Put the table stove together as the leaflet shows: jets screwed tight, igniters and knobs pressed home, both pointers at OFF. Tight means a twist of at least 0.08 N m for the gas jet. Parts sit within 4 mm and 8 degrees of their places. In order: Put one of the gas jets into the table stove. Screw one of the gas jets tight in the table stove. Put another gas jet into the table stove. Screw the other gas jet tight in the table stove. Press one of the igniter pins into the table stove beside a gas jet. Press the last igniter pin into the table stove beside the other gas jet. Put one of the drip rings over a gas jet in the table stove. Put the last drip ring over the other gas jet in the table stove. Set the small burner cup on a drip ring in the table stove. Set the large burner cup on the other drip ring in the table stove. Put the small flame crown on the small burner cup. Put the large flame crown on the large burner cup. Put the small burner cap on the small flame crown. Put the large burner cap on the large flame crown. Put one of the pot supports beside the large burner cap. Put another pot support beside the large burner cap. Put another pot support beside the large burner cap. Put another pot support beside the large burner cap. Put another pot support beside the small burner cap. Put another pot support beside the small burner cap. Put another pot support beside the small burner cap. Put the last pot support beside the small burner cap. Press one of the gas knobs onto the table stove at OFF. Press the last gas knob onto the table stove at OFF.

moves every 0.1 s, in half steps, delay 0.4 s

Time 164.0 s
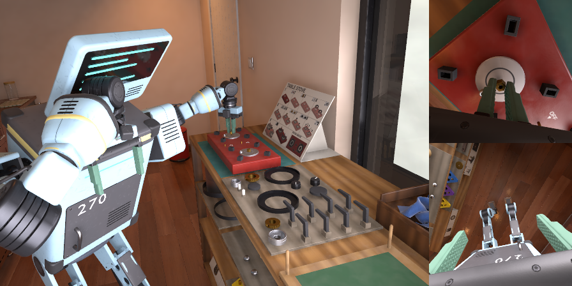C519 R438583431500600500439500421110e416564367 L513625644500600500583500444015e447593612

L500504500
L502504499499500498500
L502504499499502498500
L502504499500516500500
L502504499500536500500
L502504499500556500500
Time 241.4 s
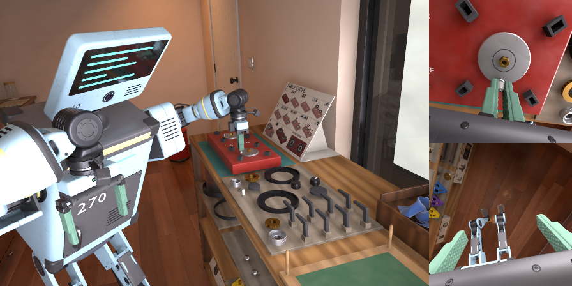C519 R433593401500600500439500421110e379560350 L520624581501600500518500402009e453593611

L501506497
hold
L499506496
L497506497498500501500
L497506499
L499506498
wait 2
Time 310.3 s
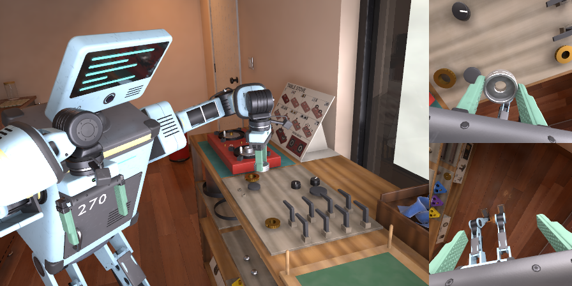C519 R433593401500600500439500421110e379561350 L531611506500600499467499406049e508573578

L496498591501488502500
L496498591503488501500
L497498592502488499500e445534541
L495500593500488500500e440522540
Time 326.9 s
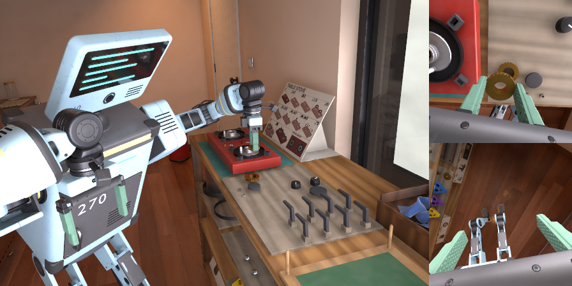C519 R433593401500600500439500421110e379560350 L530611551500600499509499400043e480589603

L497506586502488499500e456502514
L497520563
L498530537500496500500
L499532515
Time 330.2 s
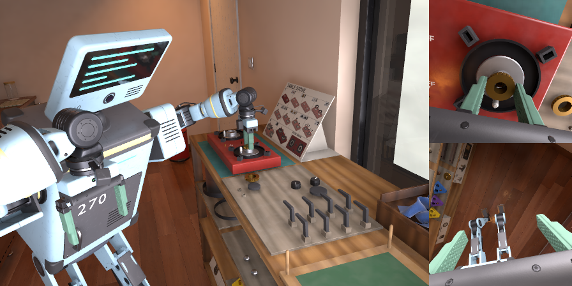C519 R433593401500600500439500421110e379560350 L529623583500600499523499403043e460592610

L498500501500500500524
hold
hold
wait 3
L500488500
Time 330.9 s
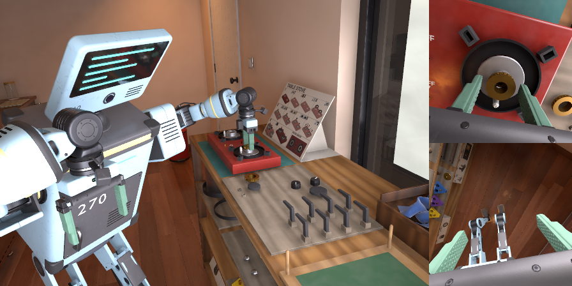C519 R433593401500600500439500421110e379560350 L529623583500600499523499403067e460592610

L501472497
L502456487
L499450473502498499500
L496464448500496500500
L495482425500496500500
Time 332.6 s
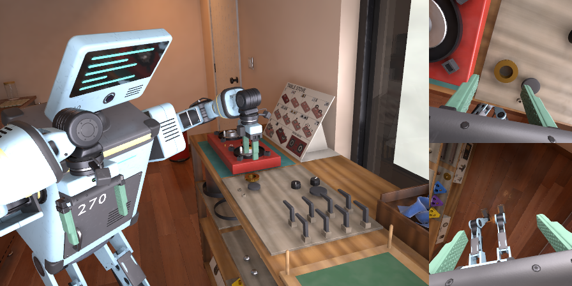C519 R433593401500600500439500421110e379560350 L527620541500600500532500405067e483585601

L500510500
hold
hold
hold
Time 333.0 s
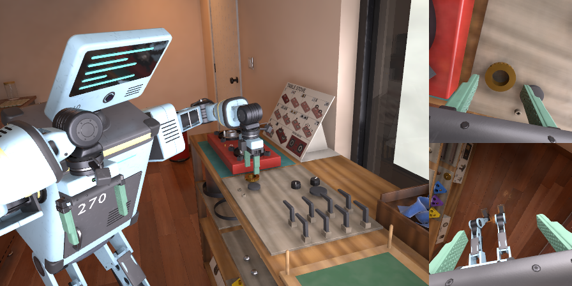C519 R433593401500600500439500421110e379561350 L527631539500600500532500405067e483587602

L500508500
L500516500
L500520500
L500520500
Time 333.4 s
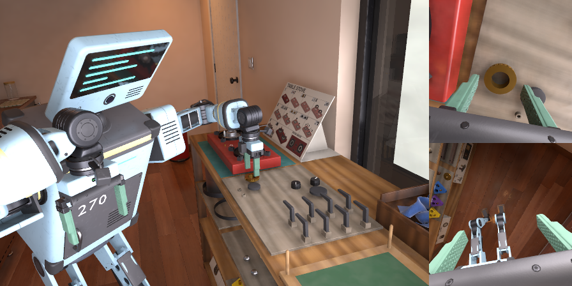C519 R433593401500600500439500421110e379561350 L527632539500600500532500405067e483587602

L497518499
L497514499
L500510500e497510499
L500506500
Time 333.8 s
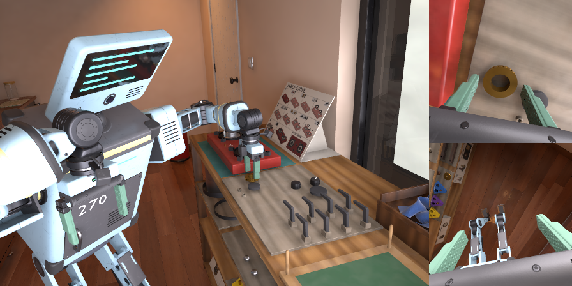C519 R433593401500600500439500421110e379561350 L527636539500600500532500405067e482587602

L500504500
hold
hold
hold
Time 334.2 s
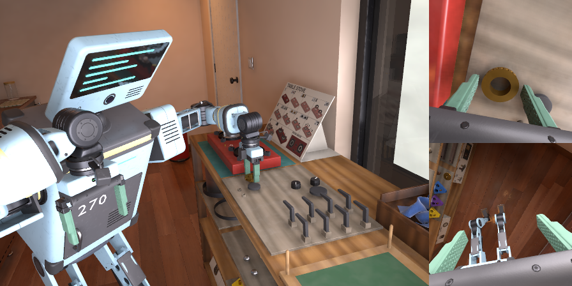C519 R433593401500600500439500421110e379561350 L526638539500600500532500405067e482589602

L500500500500500500460
L500500500500500500460
L500500500500500500460
L500500500500500500490
L500500500500500500490
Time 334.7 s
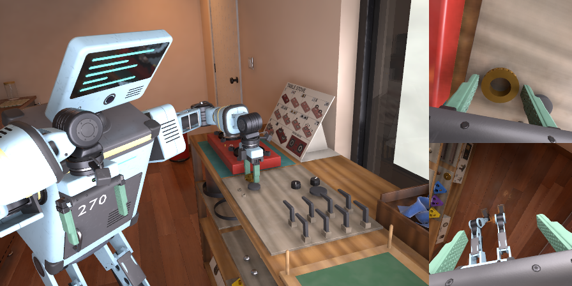C519 R433593401500600500439500421110e379561350 L526638539500600500532500405063e482589602

L500500500500500500490
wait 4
L500486500
L500470500
L500448500
L500430500
L498418501
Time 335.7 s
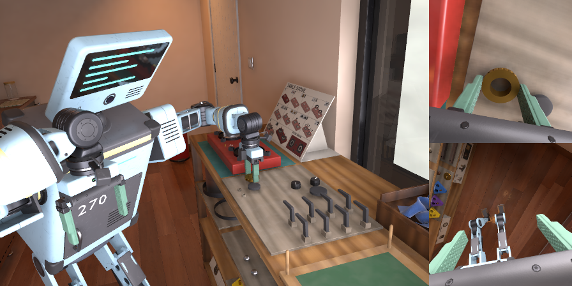C519 R433593401500600500439500421110e379561350 L526638539500600500532500405055e482589602

L499416504
L497422522
L495436544
L493462568e464508519
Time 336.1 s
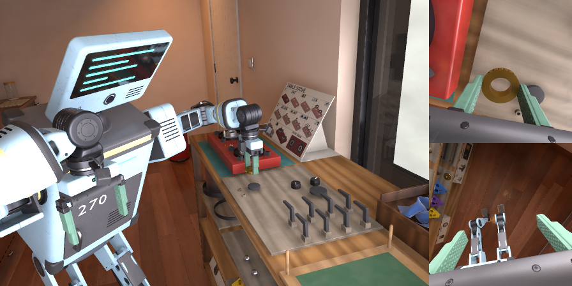C519 R433593401500600500439500421110e379561350 L526626539500600500532500405055e484588601

L490486584500502500500e443502531
L487498589e431498533
L488500591502502499500e434500530
L490496591502502499500e434496523
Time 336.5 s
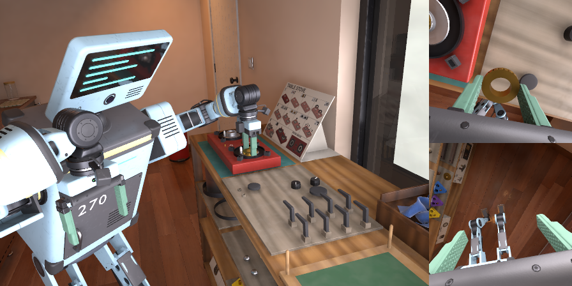C519 R433593401500600500439500421110e379560350 L526611546500600500532499405055e482589602

Re501498502 L491498593501502502500e439494520
L490496591500502500500
L490500591e449498512
L491500588502502499500
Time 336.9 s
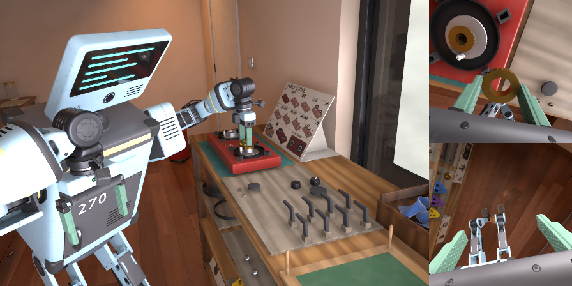C519 R433593401500600500439500421110e379560350 L523610565501600500530500405055e467589609

L490504586502502499500
L489504587500502500500
L487500589500502500500e463496505
L485498590
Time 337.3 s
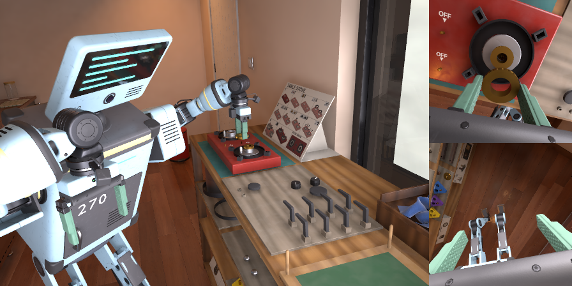C519 R433593401500600500439500421110e379560351 L521610585500600499529499404055e456588611

L485498590502502499500
L488498591502504499500
L488498591
L490498591500502500500
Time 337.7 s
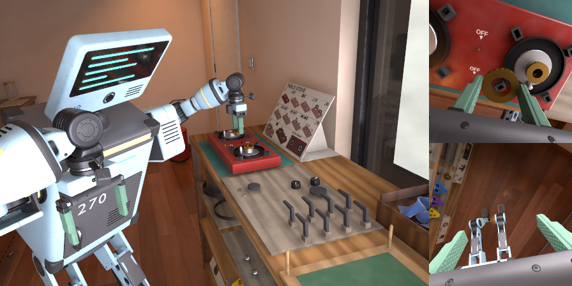C519 R433593401500600500439500421110e379560351 L519610604500600499528499404055e449588612

L489500589
L490504586502502499500
L492508579
L495518557
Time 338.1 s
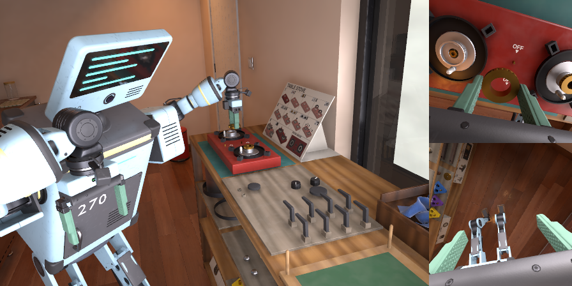C519 R433593401500600500439500421110e379560351 L516610624500600499526499403055e446587612

L499528532
L501528515
L501520504500502500500
hold
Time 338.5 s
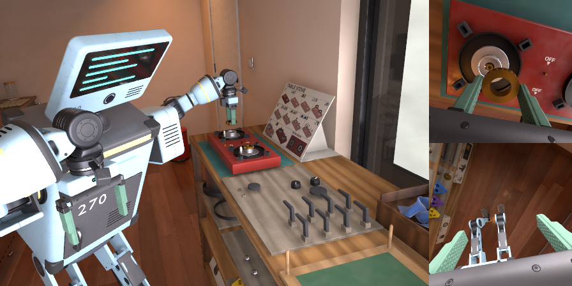C519 R433593401500600500439500421110e379560351 L514611640501600499525499403055e448585612

L501502497
hold
hold
hold
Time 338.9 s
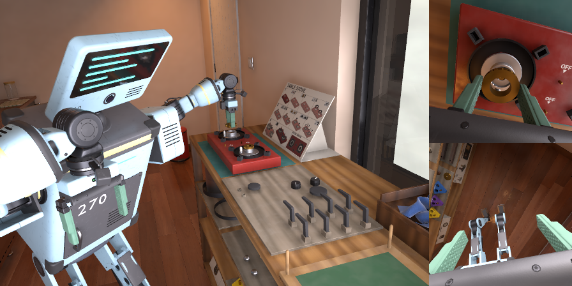C519 R433593401500600500439500421110e379560351 L514617645500600500524500403055e448586612

L499504498
L497508497
L497510499
L499510498
L500510500
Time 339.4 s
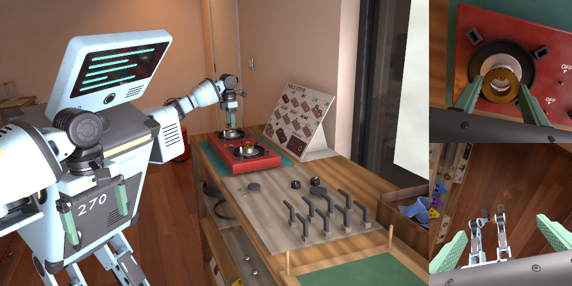C519 R433593401500600500439500421110e379560351 L514617644501600500524500403055e448586612

L500510500
L500510500
L502508499
L500506500
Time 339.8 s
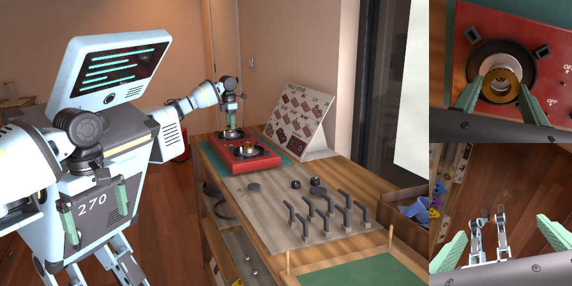C519 R433593401500600500439500421110e379560351 L513619644501600500524500403055e447588612

L500504500
L500504500
L500506500
L500506500
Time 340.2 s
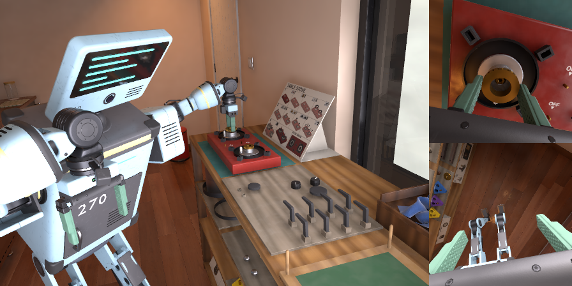C519 R433593401500600500439500421110e379560351 L514621644501600500524500403055e446589612

L500504500
L500502500
L500502500
L500504500
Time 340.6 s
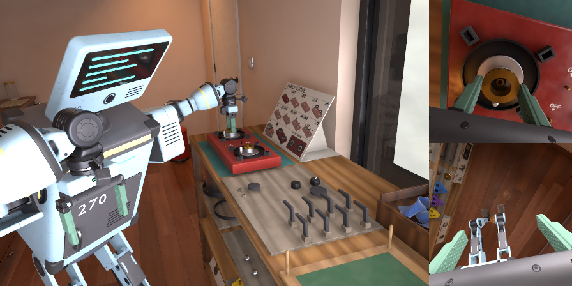C519 R433593401500600500439500421110e379560351 L514623644501600500524500403055e446589612

hold
L500500500
hold
hold
hold
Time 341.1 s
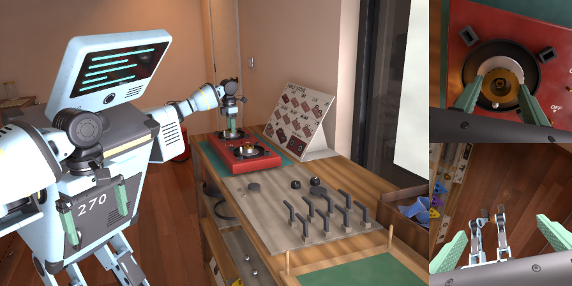C519 R433593401500600500439500421110e379560351 L514623644501600500524500403055e446589612

hold
hold
L500500500500500500514
L500500500500500500512
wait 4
L499486498
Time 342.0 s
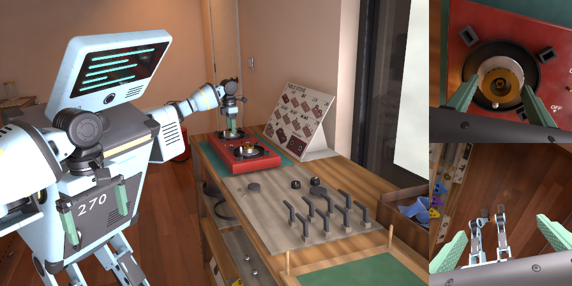C519 R433593401500600500439500421110e379560351 L514623644501600500524500403067e446589612

L499470498
L502450489
L505442473500500500503
L508456444
L510478420501502502495
L511494407
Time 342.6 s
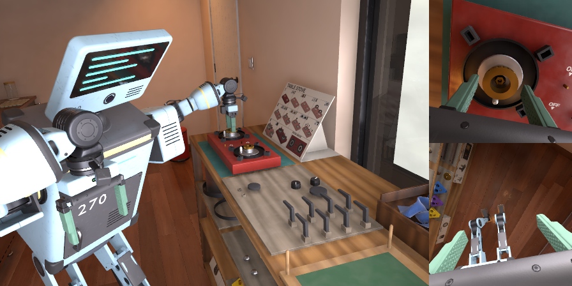C519 R433593401500600500439500421110e379560351 L513619644501600500524500403067e447587612

L512500402
L510502403e502508499
L507502402497502499500
L507504402
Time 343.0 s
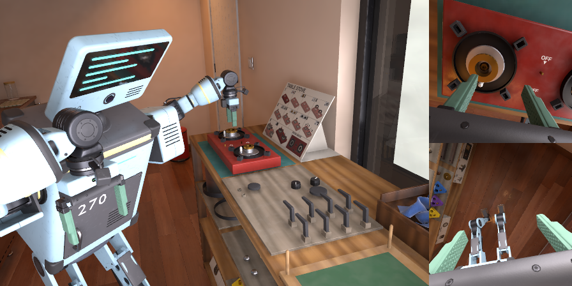C519 R433593401500600500439500421110e379560351 L515611630500600501523501403065e447588612

L507504402498502501497e516502498
L511504400
L511504400498502501500
L514504402
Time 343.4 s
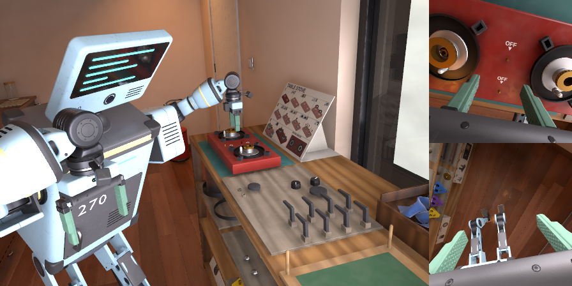C519 R433593401500600500439500421110e379560351 L517611610501600501522500402065e448590612

L514502404498502501500
L513502404
L509502406500502500497
L509502406
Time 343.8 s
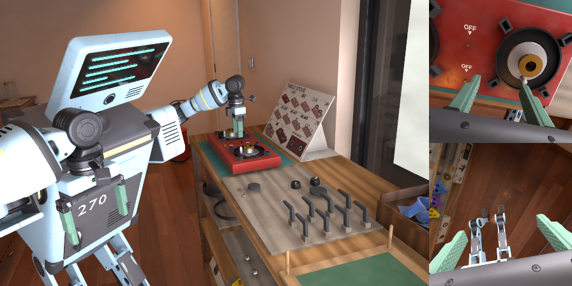C519 R433593401500600500439500421110e379560351 L519612591500600501521501402062e452589612

L511502407497502499500e554482485
L512504409
L512506409498502501500
L511512405e575498465
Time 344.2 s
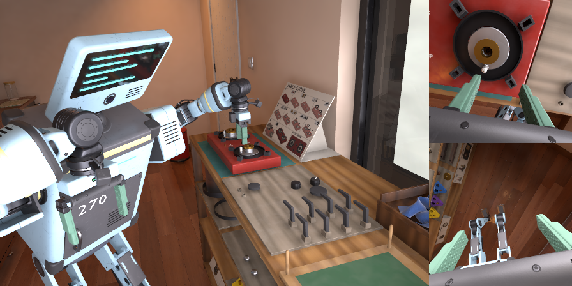C519 R433593401500600500439500421110e379560351 L521612568500600501520501402059e466588609

L511514405
L507520406
L506528409
L505542420
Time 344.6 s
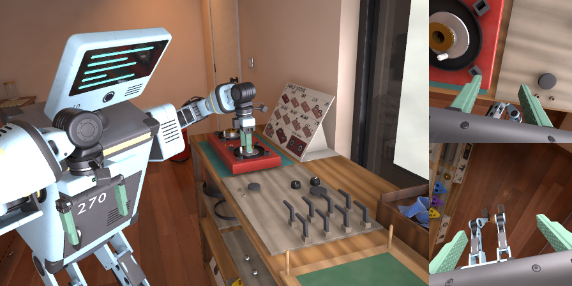C519 R433593401500600500439500421110e379560351 L524613548500600500519500402059e480585603

L504552435
L502554459
L502550482
L501540497
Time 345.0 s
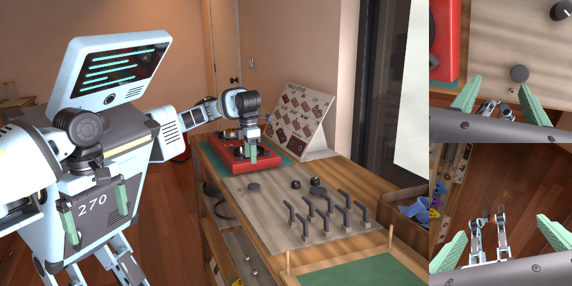C519 R433593401500600500439500421110e379560351 L525619528500600500518500402059e494583594

L503526501
hold
L500504500
L500500500
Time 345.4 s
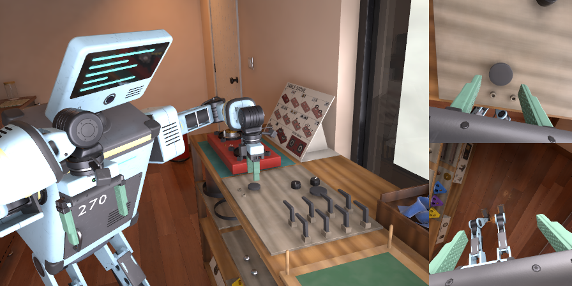C519 R433593401500600500439500421110e379560351 L526630521500600500518500402059e497583592

hold
hold
hold
L500508500
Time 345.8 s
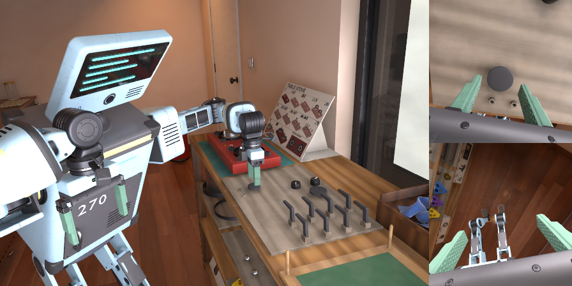C519 R433593401500600500439500421110e379560351 L526632521500600500518500402059e497583592

L500516500
L502520499
L502520499
L500518500
L500512500
L500508500
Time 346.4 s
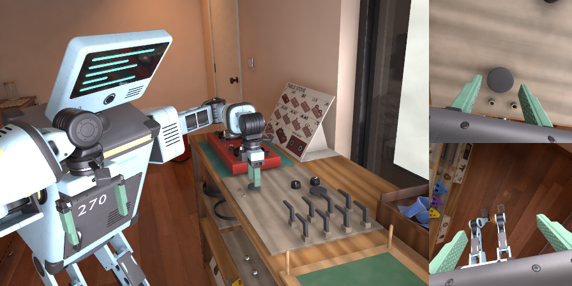C519 R433593401500600500439500421110e379560351 L526634521500600499518499402059e497583592

L500506500
hold
hold
hold
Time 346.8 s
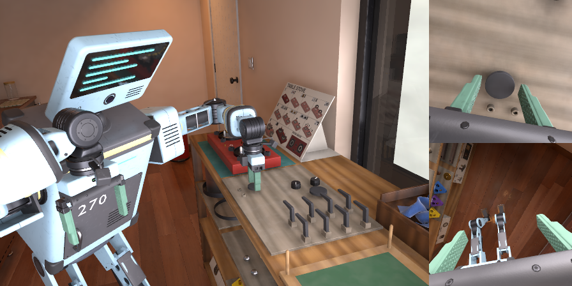C519 R433593401500600500439500421110e379560351 L527638521500600499518499402059e497584592

L498500501500500500460
L498500501500500500460
L500500500500500500460
L500500500500500500490
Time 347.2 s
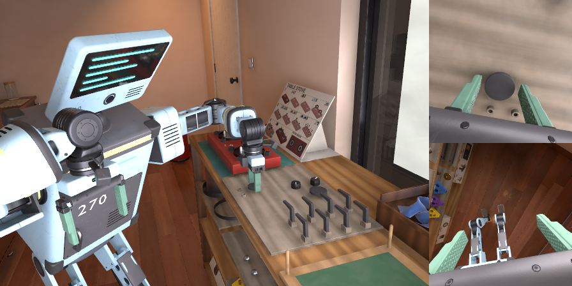C519 R433593401500600500439500421110e379560351 L527638521500600500518499402059e497584592

L500500500500500500490
L500500500500500500490
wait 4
L500486500
L498470501
L498448501
L500430500
